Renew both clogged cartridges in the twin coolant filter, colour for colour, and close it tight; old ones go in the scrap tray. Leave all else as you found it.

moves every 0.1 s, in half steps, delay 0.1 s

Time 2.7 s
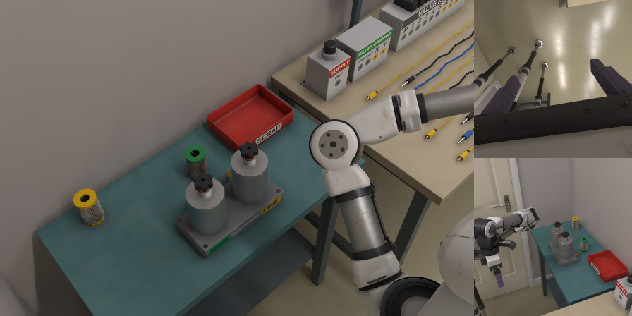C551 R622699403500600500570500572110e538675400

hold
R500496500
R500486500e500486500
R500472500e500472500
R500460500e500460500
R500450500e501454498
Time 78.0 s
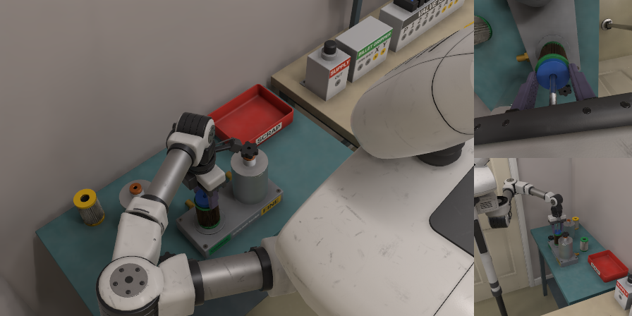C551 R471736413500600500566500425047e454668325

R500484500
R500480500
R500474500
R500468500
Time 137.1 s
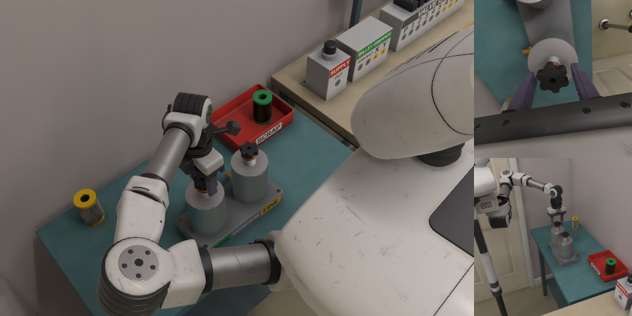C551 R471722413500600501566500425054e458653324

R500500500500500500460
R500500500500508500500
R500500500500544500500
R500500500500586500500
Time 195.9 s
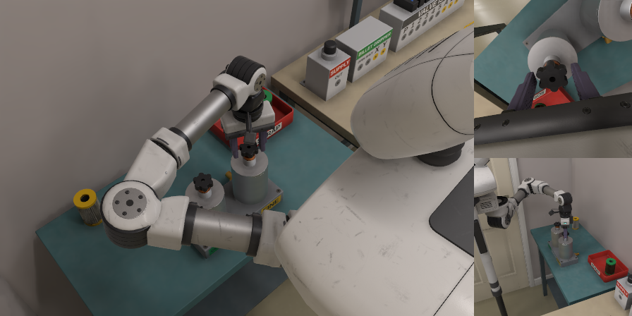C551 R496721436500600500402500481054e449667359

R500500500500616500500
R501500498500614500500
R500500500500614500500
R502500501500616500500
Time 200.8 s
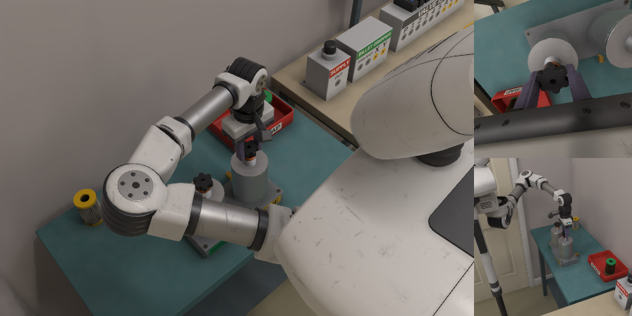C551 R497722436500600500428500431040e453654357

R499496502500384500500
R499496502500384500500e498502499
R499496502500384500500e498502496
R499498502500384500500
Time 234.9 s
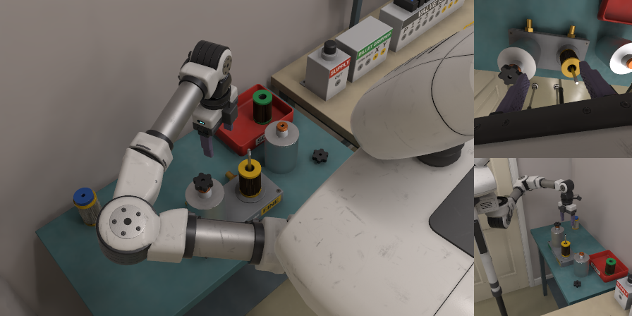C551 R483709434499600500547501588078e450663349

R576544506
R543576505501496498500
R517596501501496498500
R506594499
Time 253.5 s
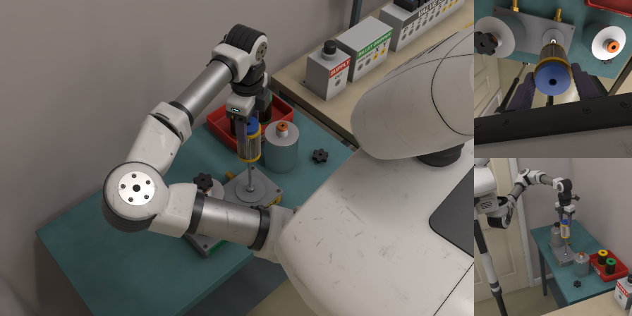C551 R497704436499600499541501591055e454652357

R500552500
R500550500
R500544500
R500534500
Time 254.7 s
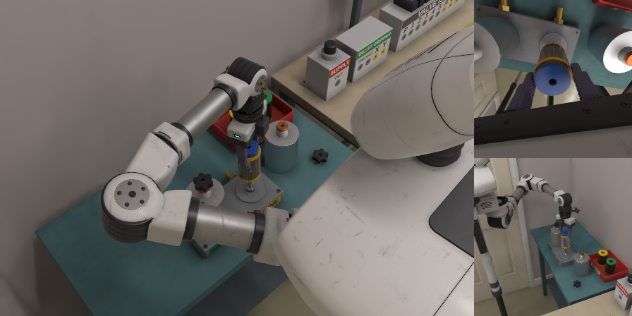C551 R496722436499600500541501591055e451660358

R500506500
R500506500
R500506500
hold
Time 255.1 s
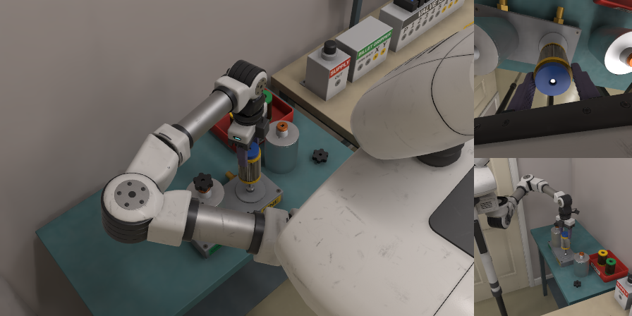C551 R496724436499600500541501591055e451661358

hold
hold
R500504500
R500510500
R500522500
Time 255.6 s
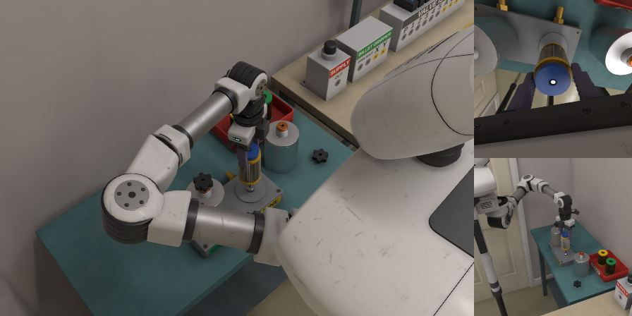C551 R496725436499600500541501591055e451661358

R500530500
R499534502
R498534499
R500528500
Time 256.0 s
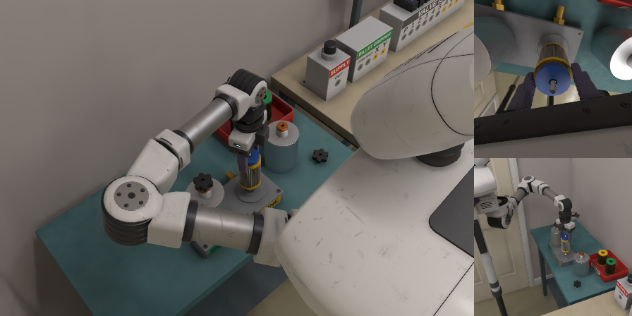C551 R496730436499600499541501591055e450664359

R500520500
R500512500
R500510500
R500508500
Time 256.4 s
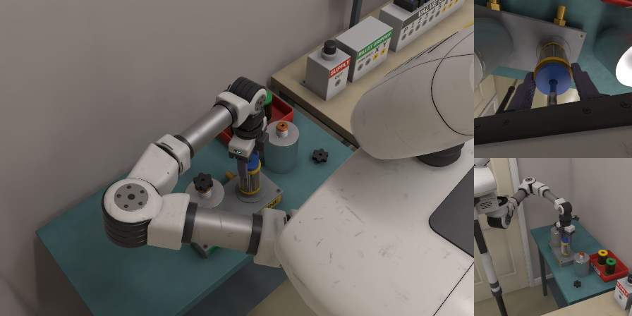C551 R496735436499600500541501591055e450666359

R500508500
R500508500
R500508500
R500508500500500500500
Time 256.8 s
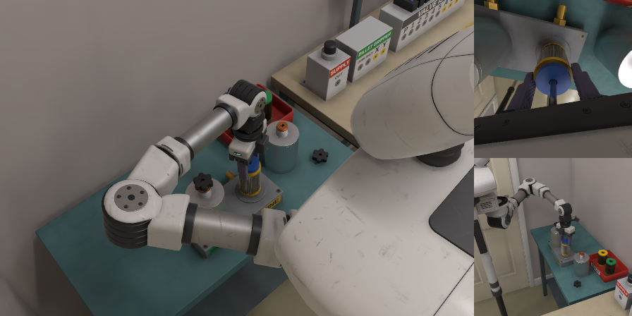C551 R496737436500600500541501591055e450667359

R500508500
R500506500
R500506500
hold
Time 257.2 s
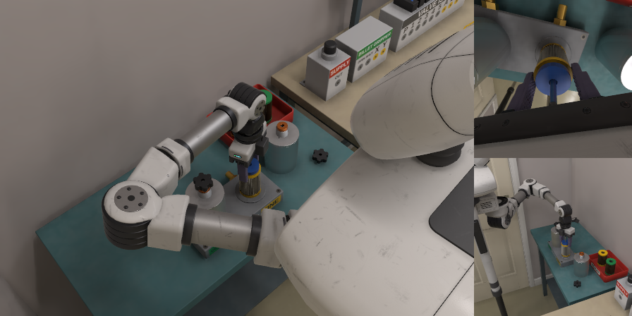C551 R496739436500600500541501591055e449668360

hold
R500502500500500500515
hold
R500500500
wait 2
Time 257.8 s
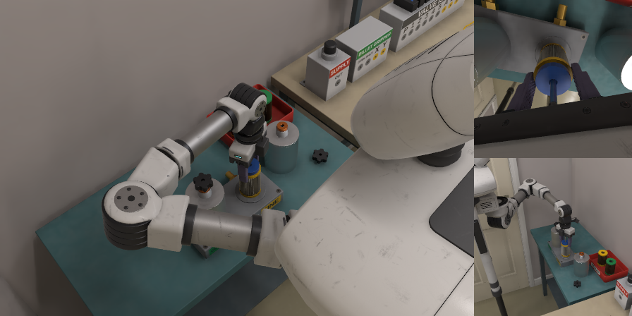C551 R496739436499600500541500591057e449668360

hold
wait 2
R500494500
R500484500
R500468500
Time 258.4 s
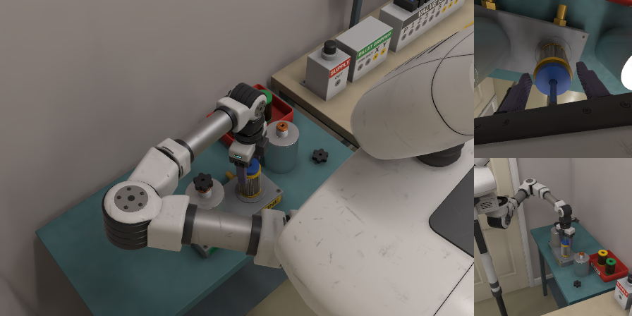C551 R496738436499600500541500591070e449668360

R501454498
R500436500
R500424500500498500500
R500414503500488500500
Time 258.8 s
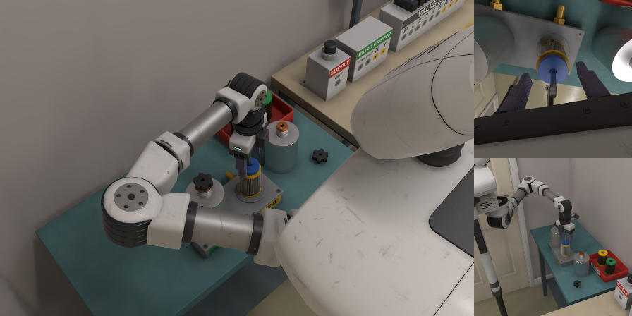C551 R497730436499600500541500591070e450663358

R505414509500476500500
R520432529498466499500
R537458552498462499500
R549482567500458500500e515498588
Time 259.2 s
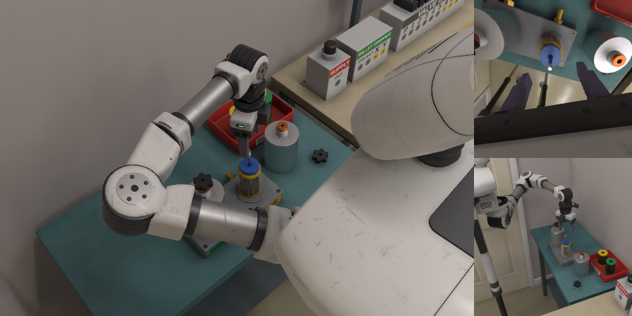C551 R498713438500600500527500596070e453654360

R554498573500458500500e517508595
R555506574500458500500e523506594
R554510573500460500500e532492589
R552524569502460501500e533494579
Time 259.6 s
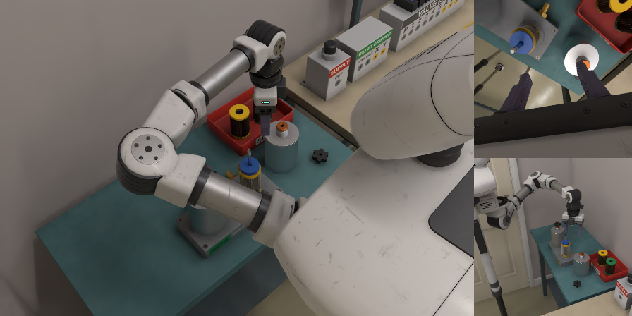C551 R508711453500600499498501600070e457653378

R544542563502458501500
R533564545503458500500
R519578527501458498500
R508578512501460498500
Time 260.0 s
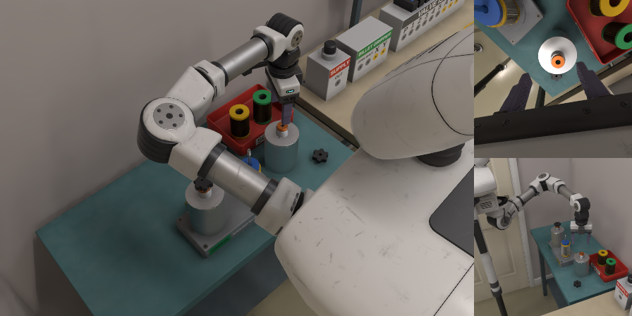C551 R517719465500600499470501595070e463654393

R502568504500460500500
R500552500500458500500
R500540500502460501500
R500528500502474501500
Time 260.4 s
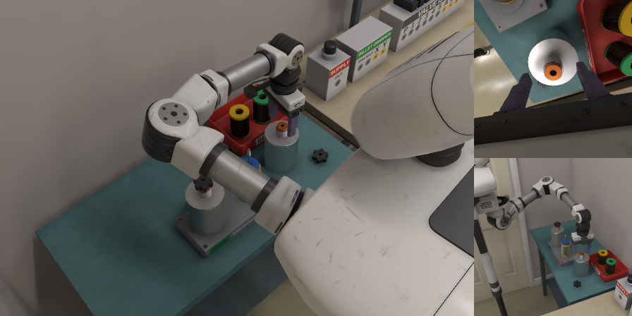C551 R518733467500600499443501582070e463659397

R500520500501490498500
R498514499
R498512499500500500500
hold
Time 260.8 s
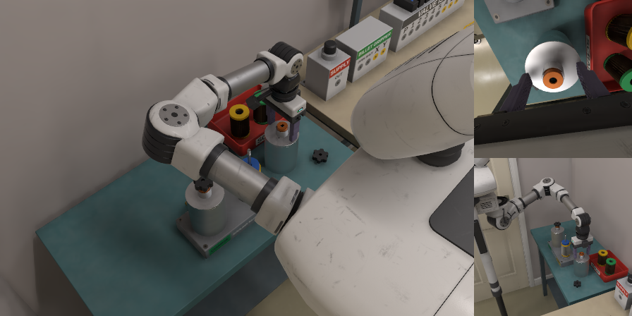C551 R518738467501600500434501575070e463660397

hold
R500500500
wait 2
R500500500500500500460
R500500500500500500460
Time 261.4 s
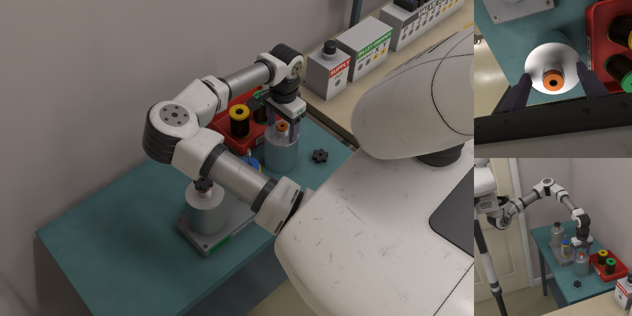C551 R518739467500600500434500575070e463660398

R500500500500500500460
R500500500500500500460
R500500500500500500460
R500500500500500500461
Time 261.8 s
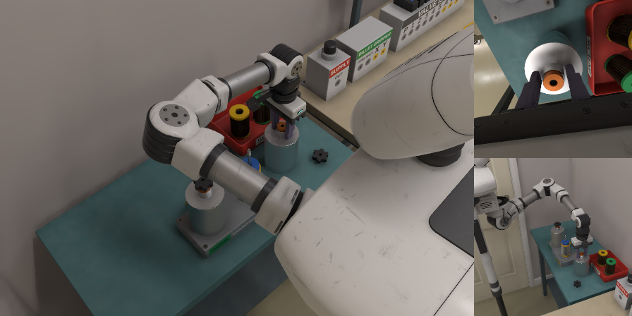C551 R518739467500600500434500575032e463660398

hold
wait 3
R500494500
R500486500
R500468500
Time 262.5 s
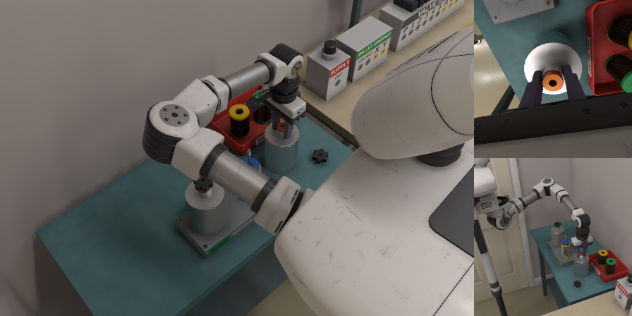C551 R518738467500600499434501575032e463660398

R500452500
R500434500
R499424502
R500416500e505472488
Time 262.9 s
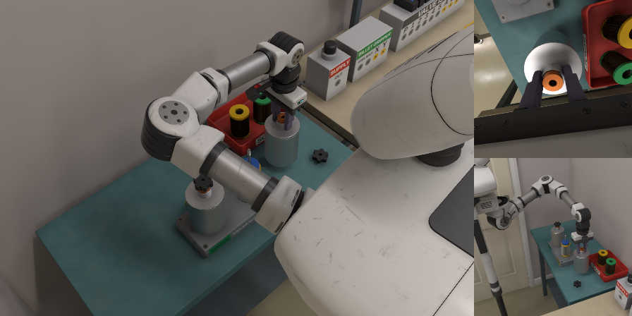C551 R518729467500600499434500575032e463657396

R500412500e499492492
R500408500e499492494
R500408500e504482495
R502410501e504488501
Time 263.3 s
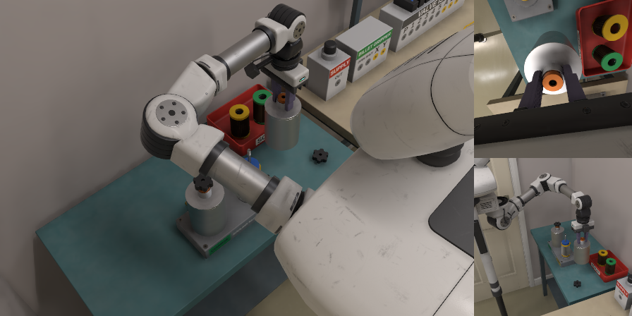C551 R518711467500600499434501575032e463653394

R500410500e506492502
R498410499
R495410496
R492414485
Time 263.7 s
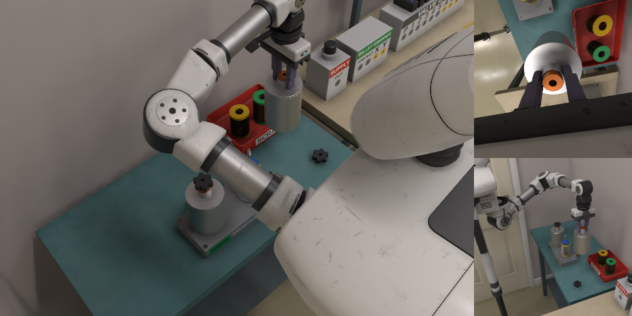C551 R517693467500600499434501575032e465650394

R482422472
R467440452
R456458440
R451478431
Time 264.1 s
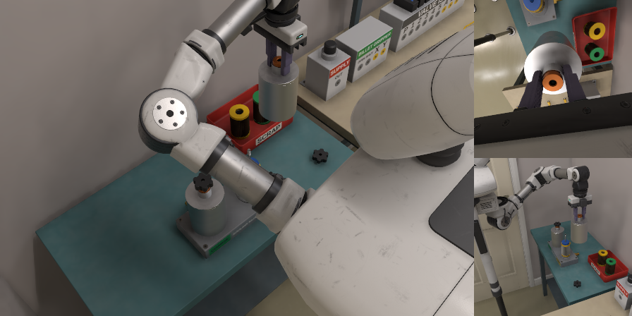C551 R513679460500600500434500575032e465644388

R449492427
R448500425
R448502428e475508414
R454516436e478512420
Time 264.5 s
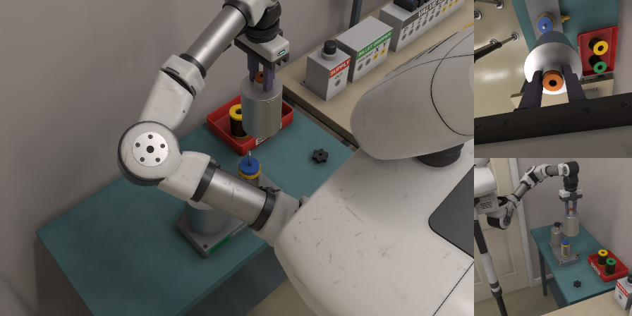C551 R503678445500600500434500575032e459645373

R462536445e479522431
R478560466
R492576488
R500584500
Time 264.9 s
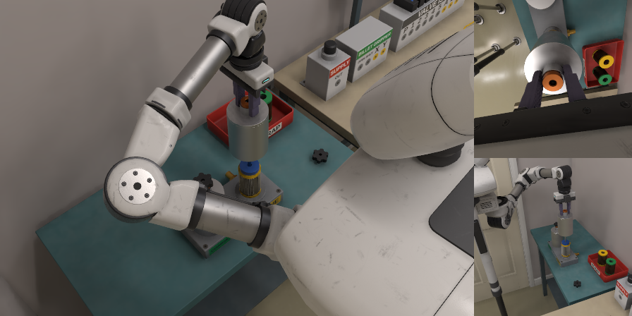C551 R496687435500600500434500575032e455649359

R499584502
R498580499
R501574498
R501560498
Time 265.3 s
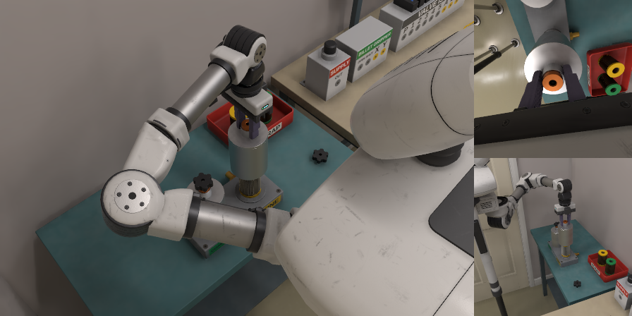C551 R496703436500600500434500575032e452657358

R500546500
R500530500
R500520500
hold
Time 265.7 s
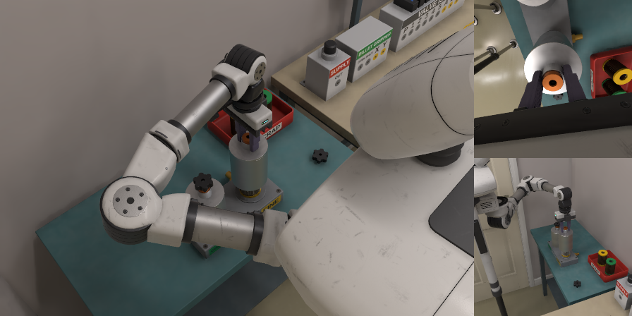C551 R496714436500600499434500575032e450662358

R500500500
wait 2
R500500500
R500504500
R500508500
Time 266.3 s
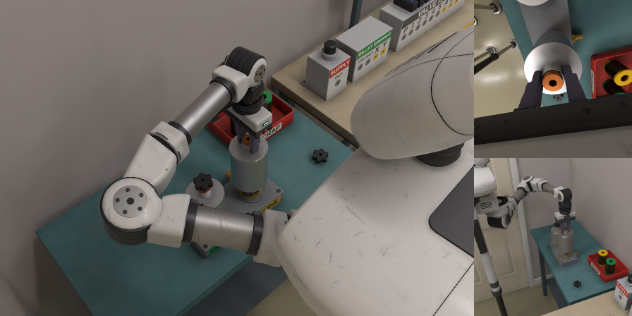C551 R496715436500600499434500575032e450663358

R500508500
R500506500
R500506500
R500508500
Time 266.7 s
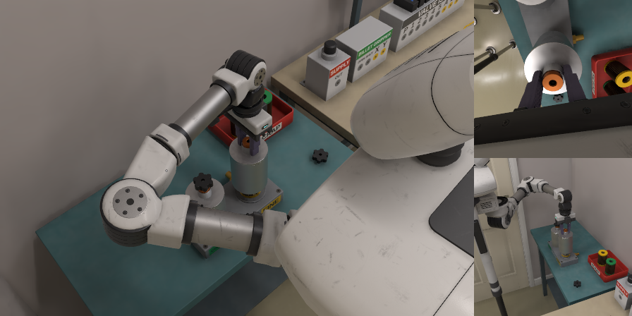C551 R496718436500600499434500575032e450664358

R500508500
R500504500
hold
hold
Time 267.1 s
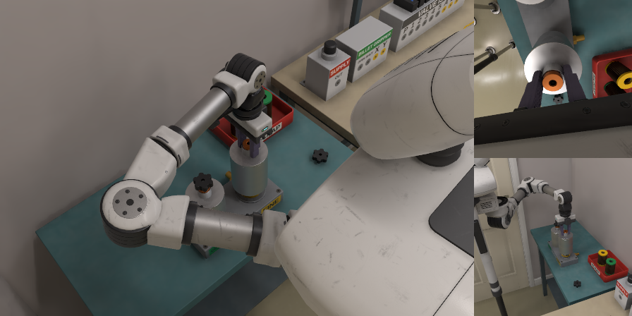C551 R496719436500600499434500575032e450665358

R500500500
R500504500
R501506498
R501506498
R500506500
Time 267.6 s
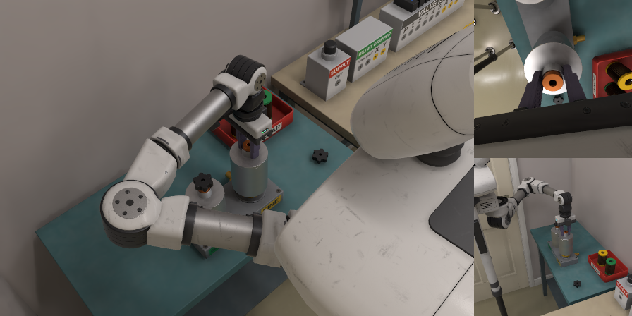C551 R496721436500600499434500575032e450665358

R500506500
R500506500
R500506500
R500506500
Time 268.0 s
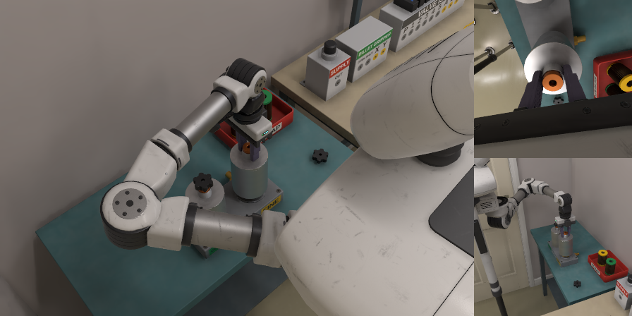C551 R496723436500600499434500575032e450666358

R500506500
R500506500
R500506500
hold
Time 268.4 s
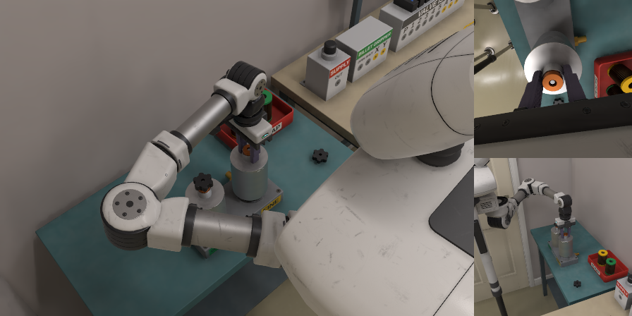C551 R496725436500600499434500575032e449667359

hold
hold
R500500500
R500504500
R500508500
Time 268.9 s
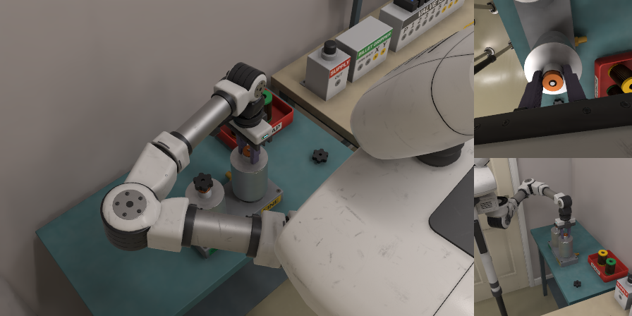C551 R496725436500600499434500575032e449668359

R501508498
R501506498
R501506498
R500506500
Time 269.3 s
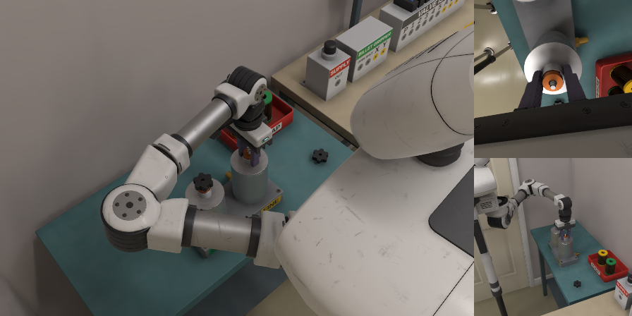C551 R496727436500600499434500575032e449669359

R500506500
hold
R500500500
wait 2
R500504500500500500528
hold
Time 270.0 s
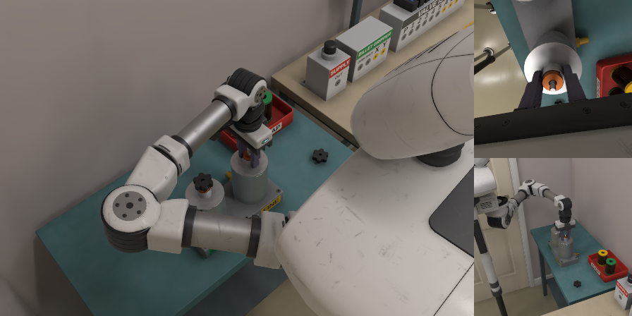C551 R496729436500600499434500575032e449669359

hold
hold
R500500500
hold
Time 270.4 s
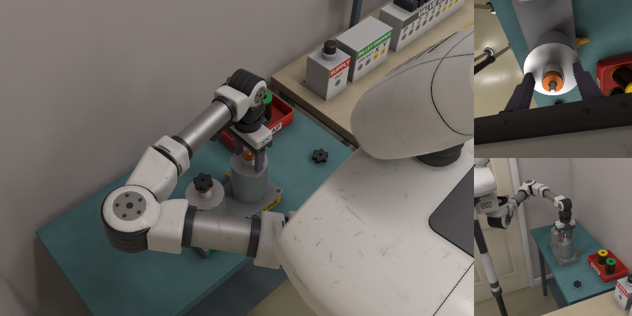C551 R496729436500600499434501575060e449670359

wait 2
R500492500
R500482500
R500466500
R500450500500498500500
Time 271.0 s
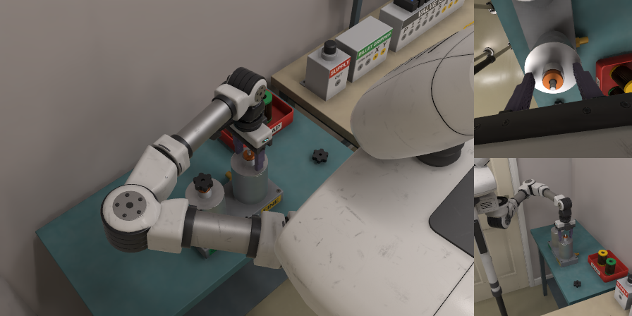C551 R496728436500600500434500575060e449669359

R503432503500492500500
R511424506500486500500
R536442522500474500500
R560468537500466500500
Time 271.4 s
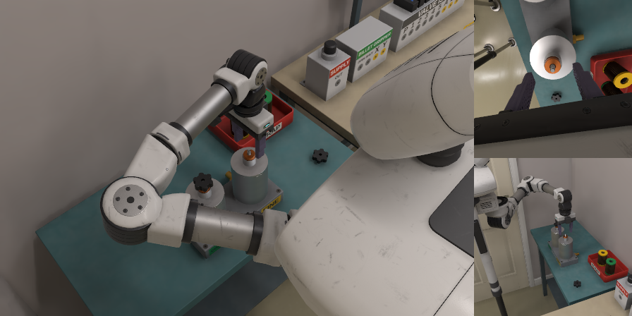C551 R497715436500600500430500572060e451662359

R577492548500460500500
R580502551500460500500
R581506552500460500500
R583506553500460500500
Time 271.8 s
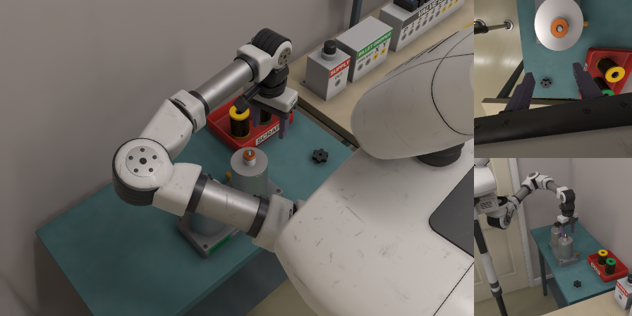C551 R511711445500600499414500551060e455655374

R583506553501460498500e537504593
R583506553501460498500e537522593
R580514551501460498500e542518587
R577526548500460500500e548504579
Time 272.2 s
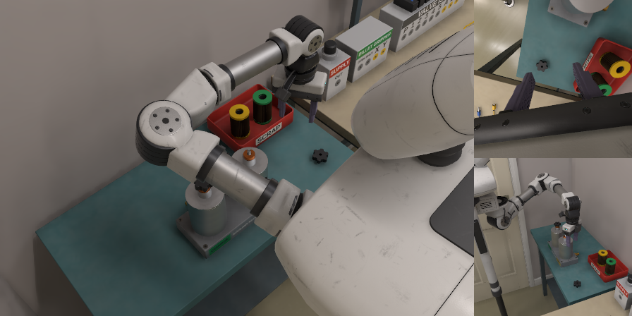C551 R525712455500600499404500529060e462654393

R569544542500460500500e546506570
R560560537501460498500e541516560
R542576527503458500500e530524546
R529584519502458501500
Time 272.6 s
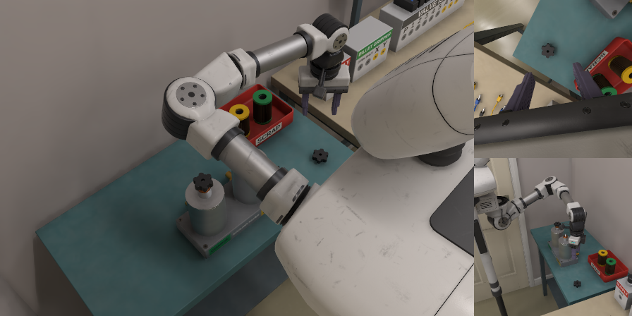C551 R541721465500600499400500498060e472656408

R515592510500460500500
R506596505501460498500
R499596502501460498500
R498594499500460500500
